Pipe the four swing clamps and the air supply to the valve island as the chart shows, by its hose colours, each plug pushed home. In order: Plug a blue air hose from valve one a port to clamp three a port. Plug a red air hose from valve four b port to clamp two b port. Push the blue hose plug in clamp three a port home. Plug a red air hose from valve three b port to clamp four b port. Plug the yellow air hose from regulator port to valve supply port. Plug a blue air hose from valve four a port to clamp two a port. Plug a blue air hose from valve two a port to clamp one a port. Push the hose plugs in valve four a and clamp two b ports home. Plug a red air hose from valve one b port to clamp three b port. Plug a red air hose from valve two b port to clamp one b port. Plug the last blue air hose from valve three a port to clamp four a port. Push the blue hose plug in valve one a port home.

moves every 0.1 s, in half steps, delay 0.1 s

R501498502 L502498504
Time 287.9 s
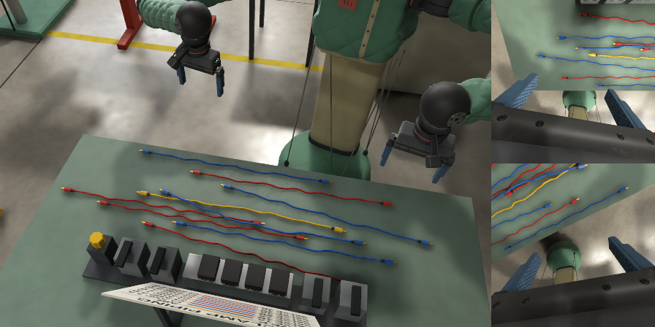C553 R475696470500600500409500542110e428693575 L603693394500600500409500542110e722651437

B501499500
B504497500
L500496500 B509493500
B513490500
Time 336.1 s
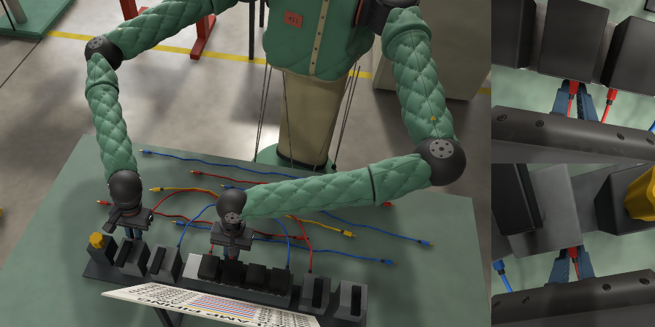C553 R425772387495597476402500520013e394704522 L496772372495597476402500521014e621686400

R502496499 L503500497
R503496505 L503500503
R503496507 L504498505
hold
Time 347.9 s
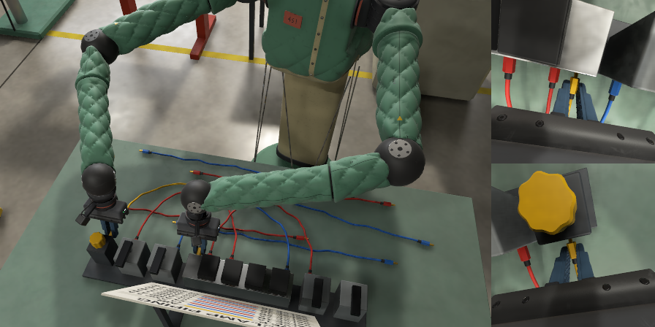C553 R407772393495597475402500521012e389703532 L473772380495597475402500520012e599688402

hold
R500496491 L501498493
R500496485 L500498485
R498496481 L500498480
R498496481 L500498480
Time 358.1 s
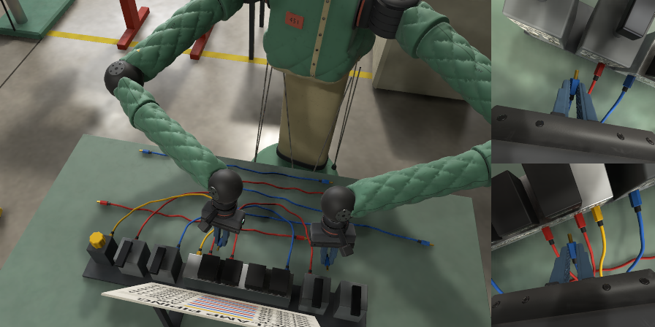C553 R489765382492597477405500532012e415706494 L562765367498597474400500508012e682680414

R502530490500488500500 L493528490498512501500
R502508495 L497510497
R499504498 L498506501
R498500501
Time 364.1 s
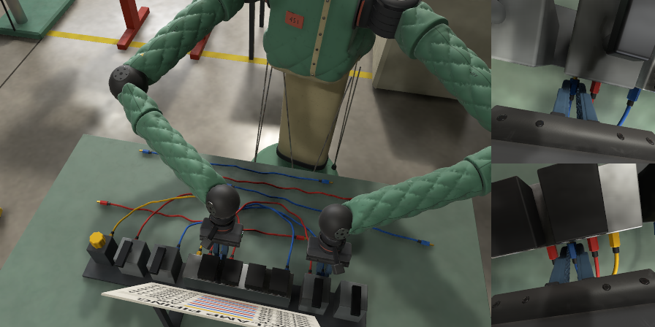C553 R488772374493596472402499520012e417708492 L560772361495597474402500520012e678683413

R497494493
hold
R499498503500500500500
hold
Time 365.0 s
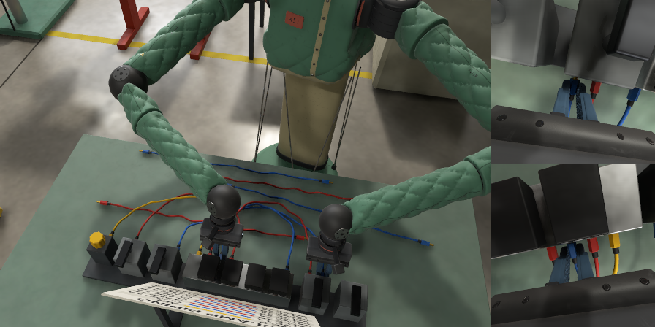C553 R488772374493596472402498520012e418708492 L560772361495597475402500520012e678683413

R497498488 L496496482
R495498485 L494498483
R496498486 L495498485
R497498493
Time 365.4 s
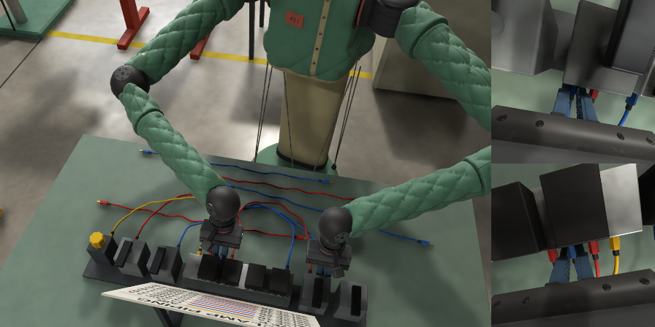C553 R488772373493596473402498520012e419708491 L559772359495597475402500520012e677683412

R497498499 L499498503
R499498507 L500498509
R500498509 L501498511
hold
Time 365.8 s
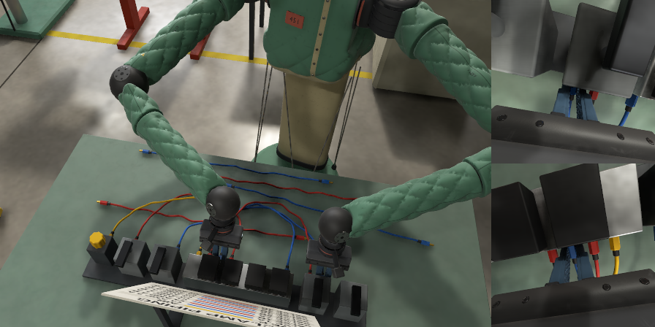C553 R488772373493596471402498520012e418708491 L559772358495596474402500520012e677683412

hold
R500498504500500500514 L502496508502500499515
R500498504500500500509 L501496506502500499509
hold
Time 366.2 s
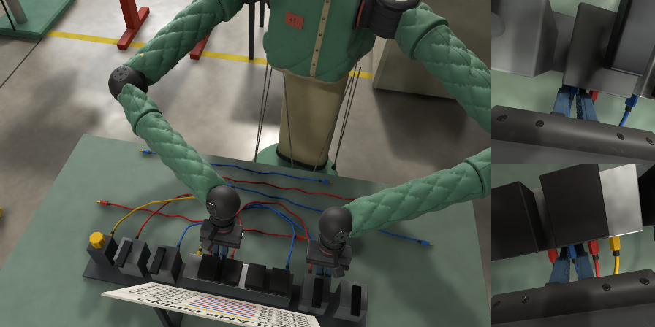C553 R488772373493595471402498520020e417708492 L559772359495596474402500520022e678683412

R499496503 L500496504
R500494504 L500494504
R501488506 L502488508
R501476513500502500500 L502470514
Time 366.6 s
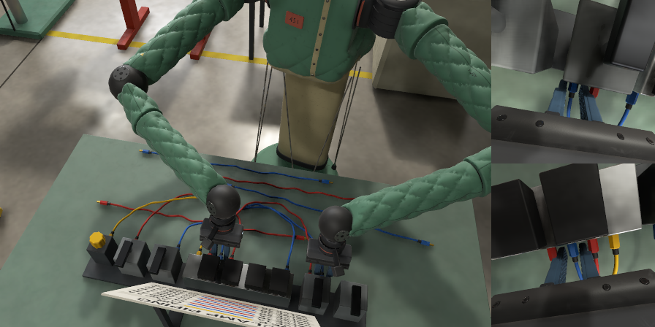C553 R488772374493595471402498520021e418708492 L559772359495596474402500520021e678683413

R501462517500506500500 L505454520500496500500
R503454530500516500500 L523448527500486500500
R505454540500528500506 L544454533500476500506
R507462549500536500500 L559466532500468500500
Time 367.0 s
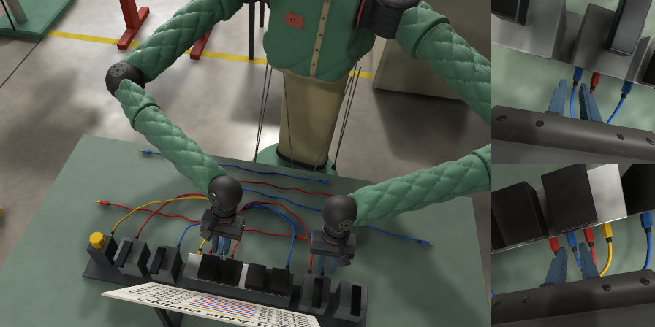C553 R489764379490595472405498530026e415704493 L564763364497596474401500511021e684680415

R508470556502540499500 L563474532500466500500
R505480559501540497500 L568482532500466500500e537496523
R504484560501538497500e497516508 L567486531502466499500e536494525
R503486563502540499500 L567488531502466499500e538498524
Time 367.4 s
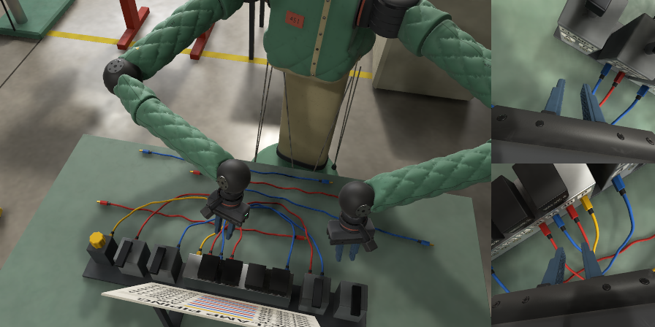C553 R491760389484596475415499553027e413704495 L576759370502596474401499490027e692679420

R505490564502540499500 L568490532499466498500e539504526
R507490563500540500500 L571490529499466498500e539500528
R507494563502538499500 L571494529500468500500e538500529
R505494564502540499500 L571494529502468499500
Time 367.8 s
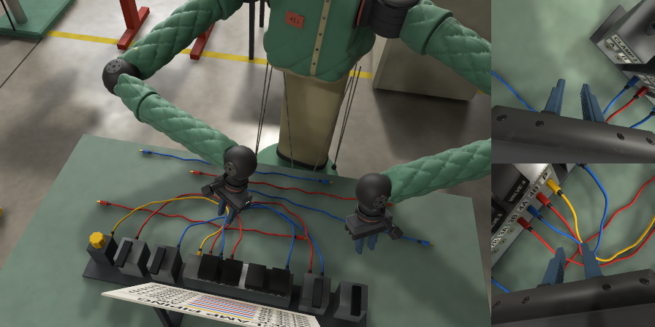C553 R492758401478596481433500574027e411707498 L591758375509596475406500466027e702678427

R505496564502540499500 L572496531502466499500
R505498564499538498500e499510507 L567496531500466500500
R505500564499538498500e492488506 L571498529500466500500
R503502565502540499500e490476502 L571500529499466498500
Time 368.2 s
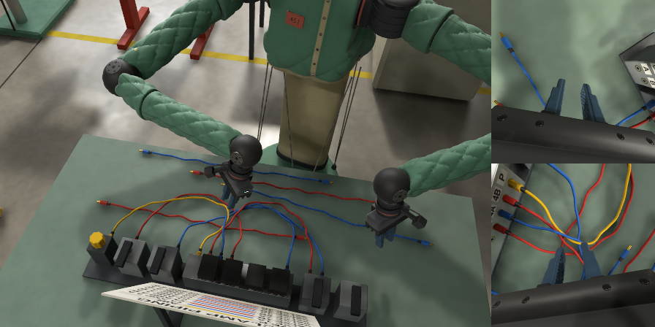C553 R493758416475596488459500591027e409708502 L607758382515597479418500442027e715677438

R504502562502540499500e488464499 L568502528499466498500
R504504562501540497500e488454497 L570506527500466500500
R504506562499540498500e491468500 L571506529500468500500
R507510563499538498500e495484503 L569508530502468499500
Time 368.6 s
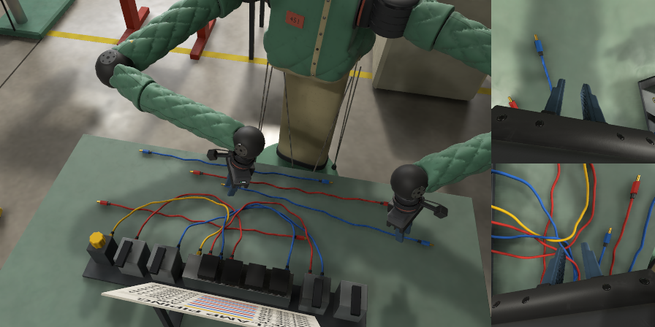C553 R494759428473596496487501599027e406700503 L622759387519597483434499425027e724677448

R506514561502538499500e493486503 L565510527500466500500
R505518557502540499500e494496505 L565514525500466500500
R504522551501540497500e499514507 L561520522500466500500
R502526537499538498500e502528508 L544524519500468500500
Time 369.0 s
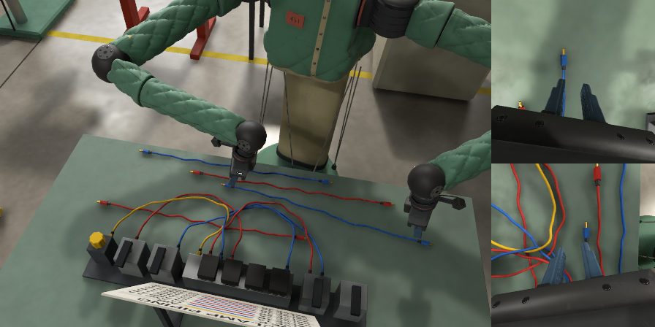C553 R496763439474597503515500599027e404700505 L635763392523597488454500411027e731677456

R499524522499534498500e505534506 L528524513499470498500
R501516511500522500500e508524498 L512516508499480498500
R501508506500510500500 L503508503
R499500503
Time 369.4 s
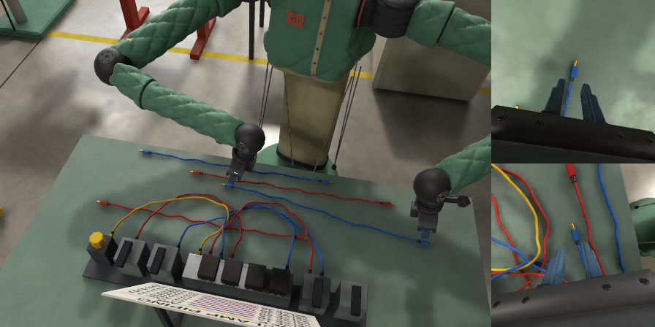C553 R496767442475597508531501595027e404704507 L639767393525596491468500405027e732677458

L500498504500500500500
R499498503500500500500
L499496503
R499500503 L498498501
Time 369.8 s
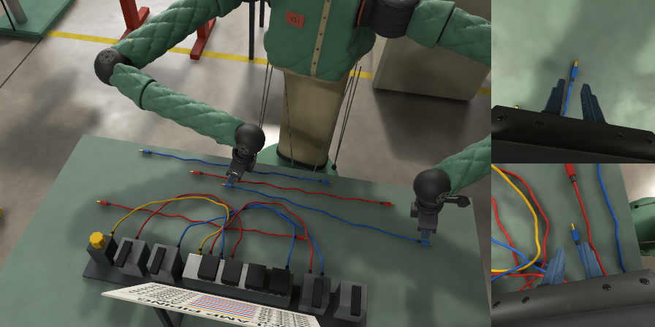C553 R496768442475597508532501595027e404704507 L639767393525597491468500405027e732677458

R498508505500498500500 L503508501
R495522509500496500500 L504522500
R491544513500492500500 L511544499
R487560515500490500500 L514558498
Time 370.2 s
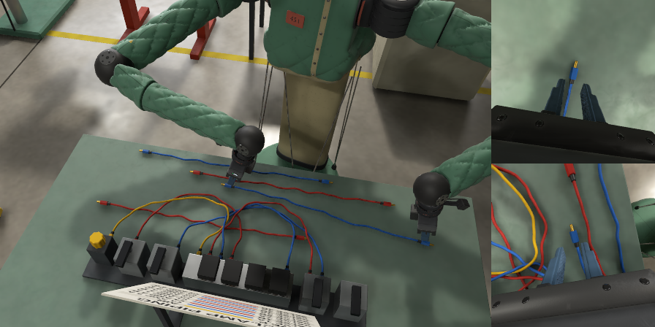C553 R495773443475597507529500596027e403706508 L641773393525597491468500405027e731678457

R485558511500492500500 L514556498
R486546509 L512546497
R491526504 L506526499
R495516504 L505512502
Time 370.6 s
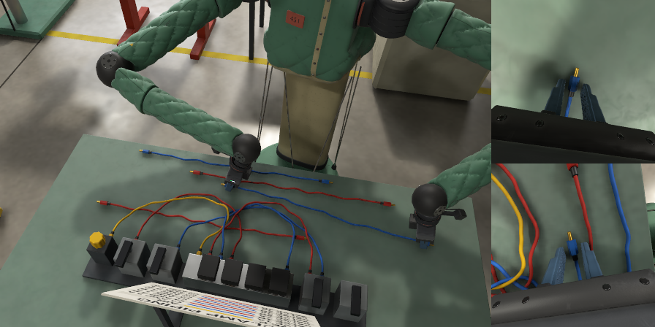C553 R493782445475596506525500597027e403709510 L643782392525597492468500405027e730680456

L501500502
hold
R497500503500500500474 L501500502500500500473
hold
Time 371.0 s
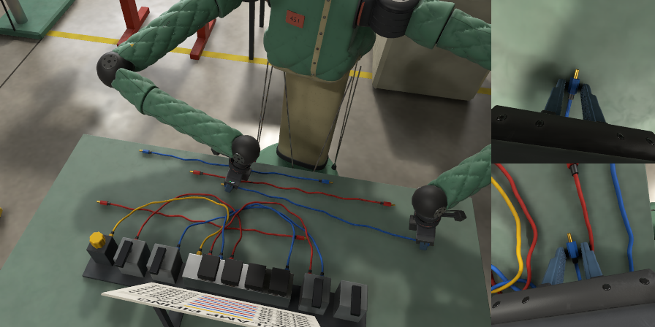C553 R493783444475597506525500597026e403710511 L643783392525597491468500405027e730680456

hold
R498500501
hold
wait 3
R500492500 L497492503
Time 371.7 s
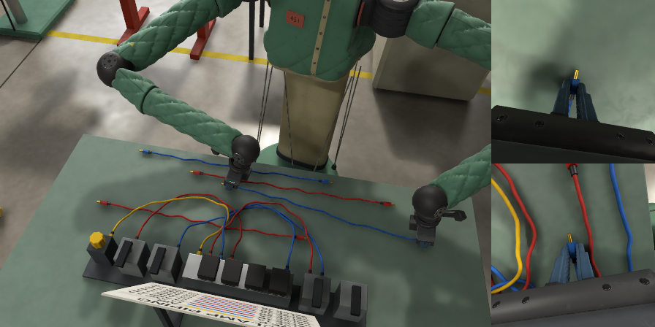C553 R493783445475597507525500597012e403710511 L643783392524597492468500405012e730680456

R504480500 L495480504
R511452499 L487454506
R517426499499498498500 L482428508500502500500
R522410496499488498500 L478412510500510500500
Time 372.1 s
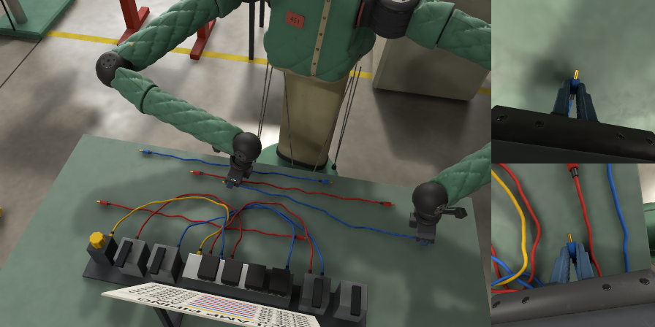C553 R494775444475597506525500597012e403707509 L641776392524597491468500405012e731679457

R525404493500478500500 L475410512500520500500
R526410486501468502500 L469412505500528500500
R526412475500464500500 L465416501502532499500
R529416462500460500500 L456418496502534499500
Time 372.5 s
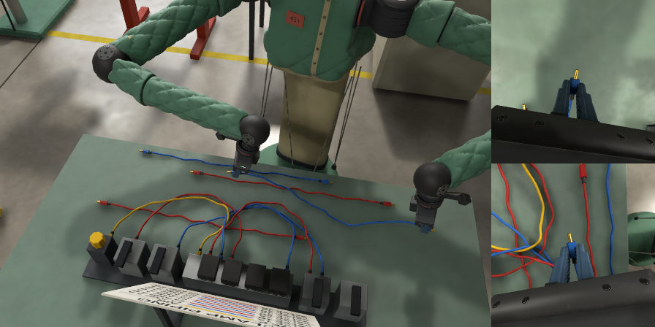C553 R499759441474597502508501600012e404700505 L636760393523597488454500411012e732677459

R528424452500462500500e528442452 L448422493500534500500e478486471
R530432442500462500500e531416448 L442430489500536500500e472484458
R531438433499462498500e536414448 L436432486500536500500
R532446430499462498500e536440455 L433442483500534500500
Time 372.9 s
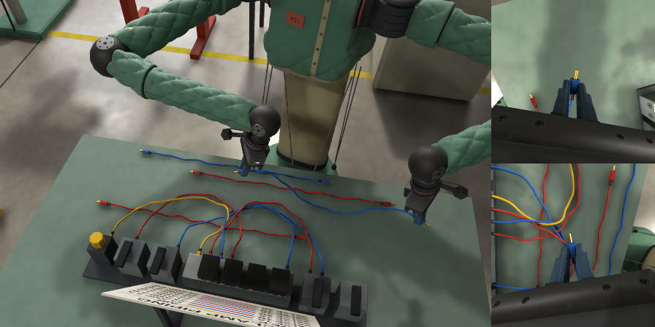C553 R506743429475597494477500597012e410681494 L624744391519597482431500428012e728674452

R532452426499460498500e540470457 L428446478500534500500
R529456420500460500500 L424452474500534500500
R530466418500460500500 L420462471500536500500
R529480416498462501500 L420480464498536501500
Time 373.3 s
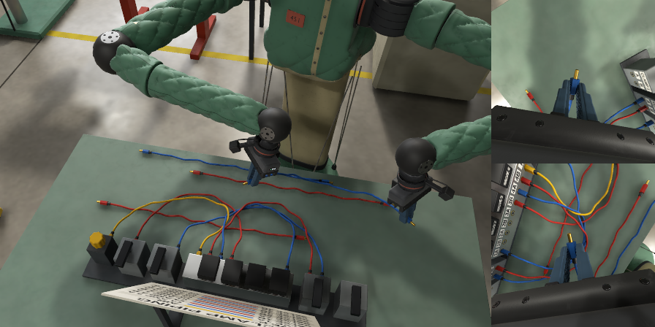C553 R512735414477597489454499589012e416676488 L611735386515597479417501444012e722672445

R527494415497462499500 L424498460498534501500
R524516418497462499500 L435522460500534500500
R520534425497462499500 L444542460501534502500
R516554431497460499500 L453558460499534503500
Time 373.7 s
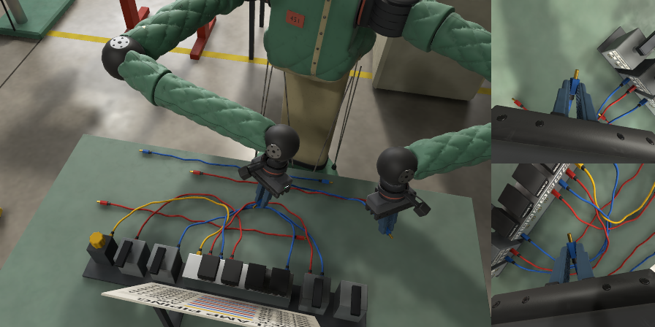C553 R518736396481597483432500573012e424674480 L597737377509597476406501466012e711672434

R512564440499460498500 L463566462498534501500
R508576450500462500500 L471572465498536501500
R504580456498462501500 L476576467500536500500e466522474
R502580462497462499500 L479574470500534500500
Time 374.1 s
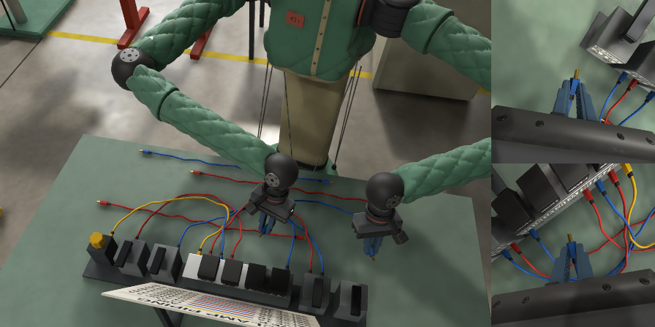C553 R520750383487597479414499552012e430680476 L589752368502597475400500491012e704676429

R500580462497460499500 L479570470498534501500
R500568467499462498500 L481562473498534501500
R502562475500466500500 L485556478500530500500
R501546482498478501500 L491542485500520500500
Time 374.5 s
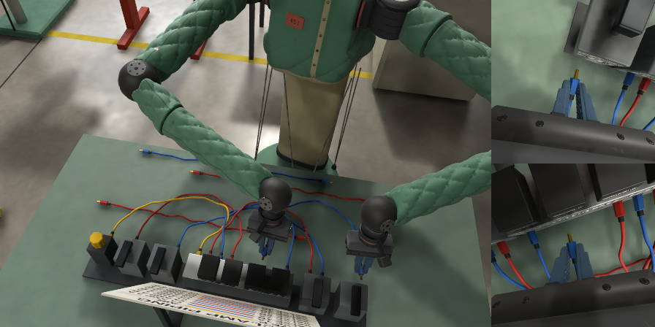C553 R520766375494597476404500526012e432689475 L585767362496597475401500515012e700680425

R501530488498490501500 L493526490
R500514496 L496512495
R499504498 L496502500500502500500
R498498501499500498500 L497498503
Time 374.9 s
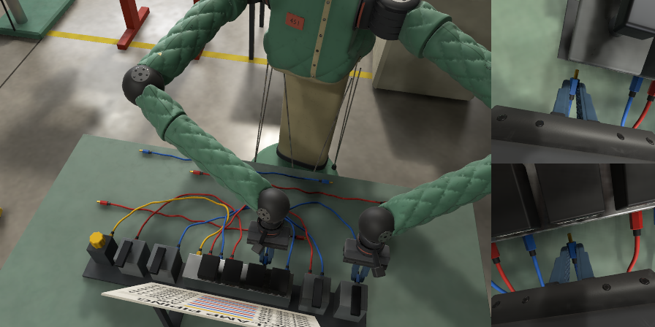C553 R521772373495597475402500519012e434693474 L584772359495597475402500522012e698683424

hold
R499498503
hold
hold
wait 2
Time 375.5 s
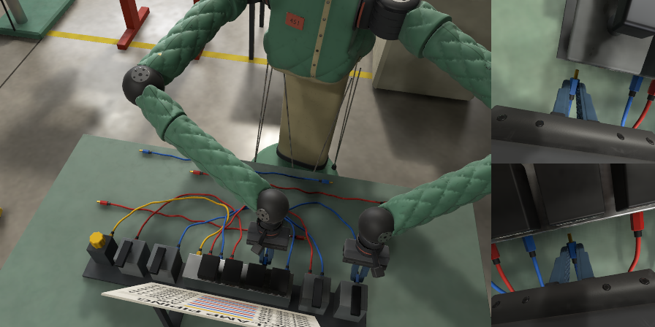C553 R521773373496597475402500519012e434693474 L584773360495597475402500522012e698683424

R500494504
L502496504
hold
hold
hold
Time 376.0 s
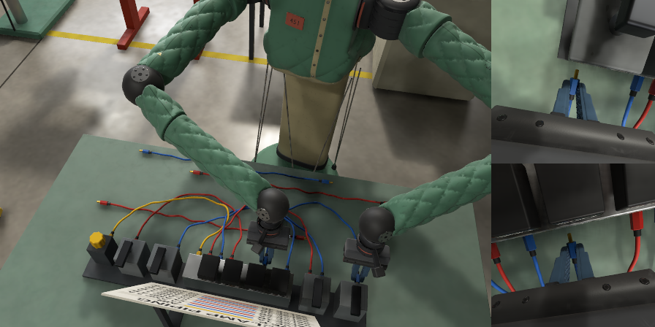C553 R521772373496597475402500519012e434693474 L584773360495597475402500522012e698683424

R498498496 L496496495
R496498491 L494494492
R495498489 L495494489
R496496491 L496496491
R499496494 L497496495
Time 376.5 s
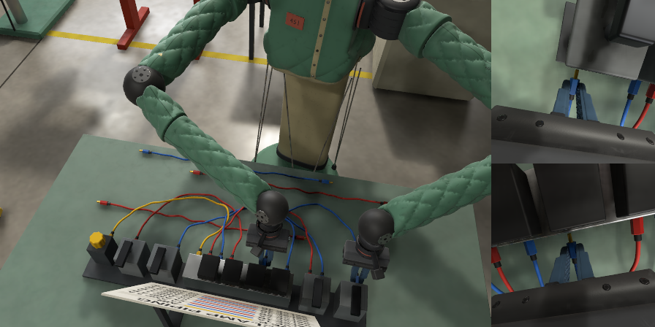C553 R520773371496597475402501519012e435693474 L583772357495597475402500522012e696683423

R498496496 L498496496
hold
hold
R498496501
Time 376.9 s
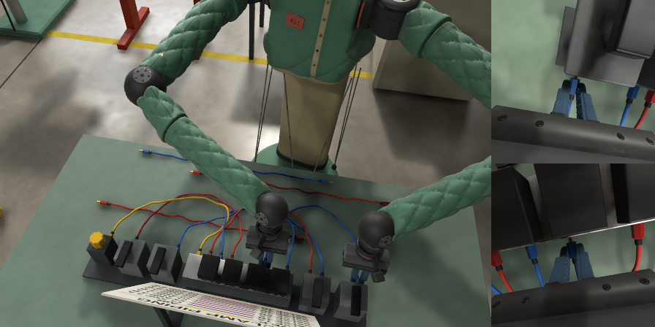C553 R520773370496597475402501519012e436693473 L583772356495597476402500522012e696683423

hold
R500496500 L498496501
R497496495 L497496495
R496496486 L496496486
R496496482 L494496483
R496496482 L494496483
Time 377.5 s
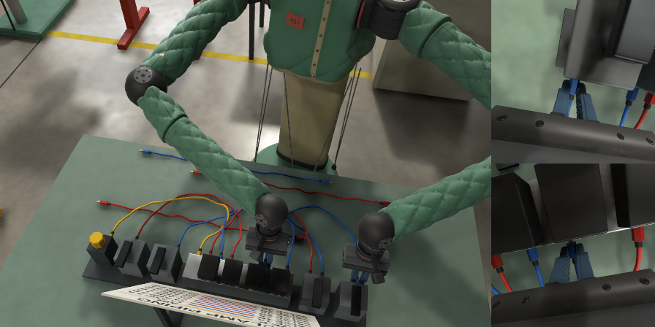C553 R520773368496597475402500519012e437693472 L583772355495597476402500522012e695683422

R495496485 L495496485
L496496491
R498496501 L498496501e494498496
R501496506 L500496509e494496496
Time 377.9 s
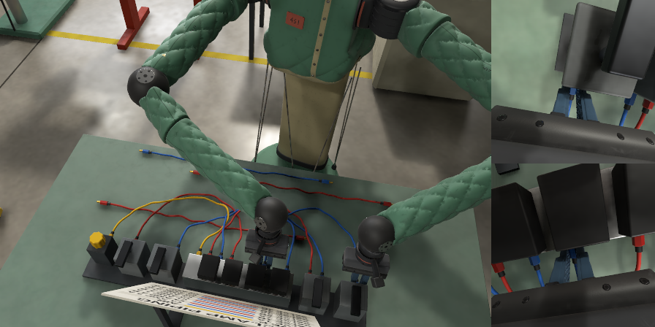C553 R520772367496597476402500519012e438693472 L583772354495597476402500522012e694683422

R500496509 L501496511e494498496
Le494506496
R500496509 L500496509500500500500
hold
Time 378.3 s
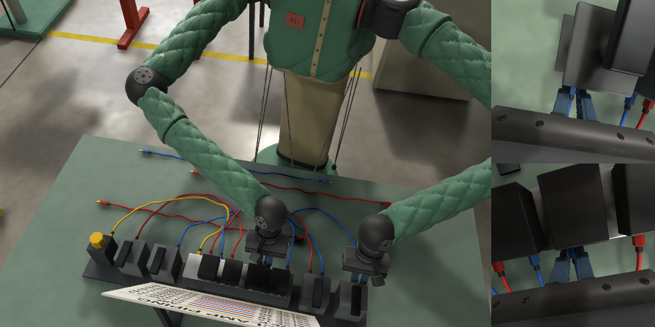C553 R519773367496597474402501519012e437693473 L583772354494597475402500522012e695682422

hold
R501496506501500502514 L499496507502500499515
R500496504503500501509 L501496506502500499509
hold
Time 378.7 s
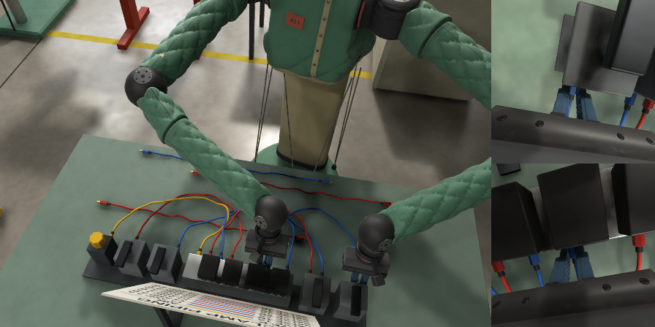C553 R520773367495596474402500519016e437693472 L583773354494597475402500522027e695682422

R500496504500500500500 L499494503
R500492504 L498490505
R500482509 L500482509
R494460516 L494460516
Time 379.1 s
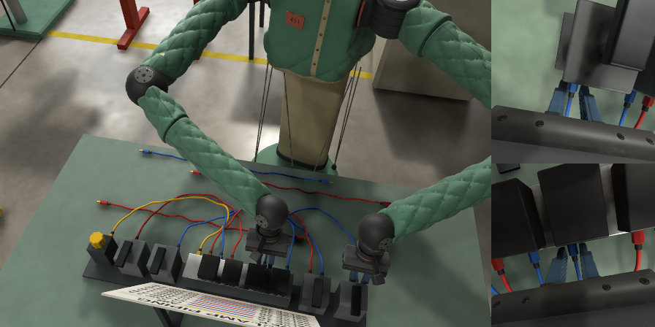C553 R520772368495597475402500519021e437692473 L583771355495597475402500522021e696682423

R482442524 L482442524
R454446528 L454444528
R428462529 L427464527
R408480525 L407480523
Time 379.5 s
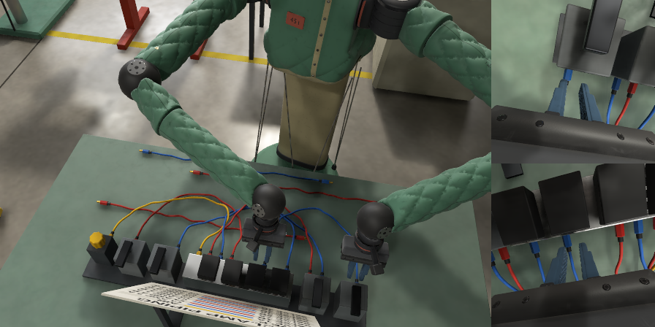C553 R514762372495597474402500519021e427686478 L577762359494597475402500522021e692680420

R407494519 L405492519e420506456
R410506515502502499500 L410506515e416508457
R417514512500502500500 L416516513e415514460
R441532505 L443532505e434526471
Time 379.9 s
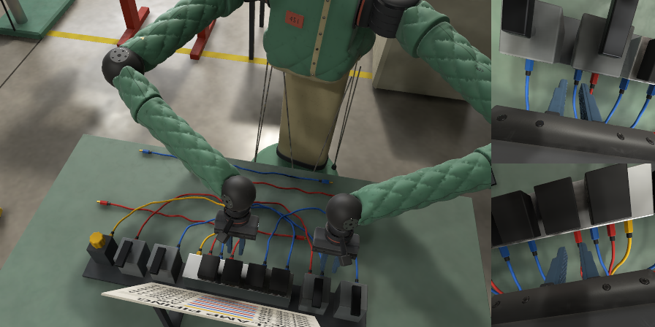C553 R497761375495597475402500520021e419685485 L560761362495597475402500522021e681680414

R465542496 L466542498e451530481
R488538492 L488540492e465524487
R497530493 L495530494
R498516496 L498514496
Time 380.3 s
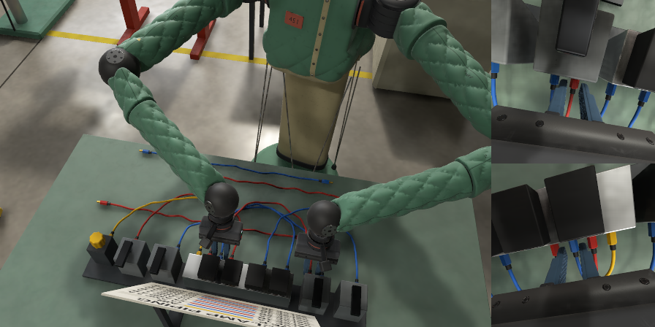C553 R488770374495597475402500520021e417690488 L552771361495597475402500521021e672684410

R498506501 L498506501
hold
hold
R499498503500502500479 L499496503500500500479
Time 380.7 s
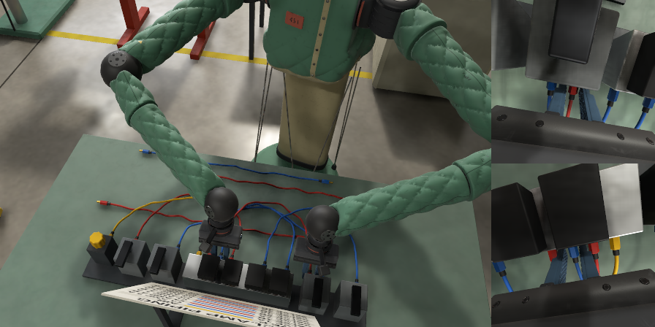C553 R488772374495597475402500520021e417691488 L551772361495597475402500522021e671685410

hold
hold
hold
hold
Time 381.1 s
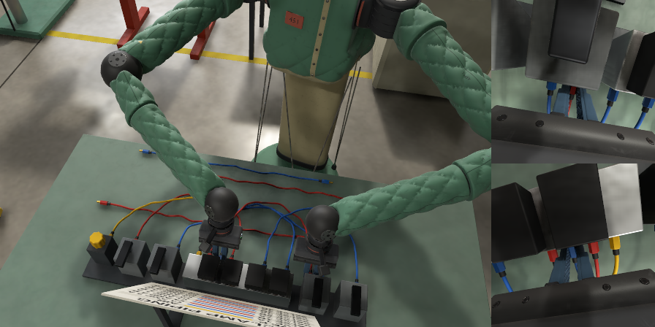C553 R488772374495597475402500521012e417691488 L551772361494597475402500522012e671685410

hold
R500496504 L500496504
R501496506 L501496506
L502496508
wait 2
